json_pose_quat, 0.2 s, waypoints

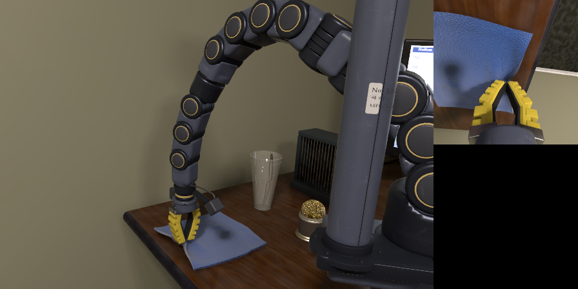R 199 377 31, 0 0 -100, -73 68 0, 0. Camera -459 189 429, 94 18 -28, 19 -98 3
{"arm": {"position": [0.199, 0.377, 0.031], "rotation": [0.002, -0.400, 0.916, 0.001], "gripper": 0.000}}

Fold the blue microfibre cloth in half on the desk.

{"arm": {"position": [0.229, 0.351, 0.044]}}
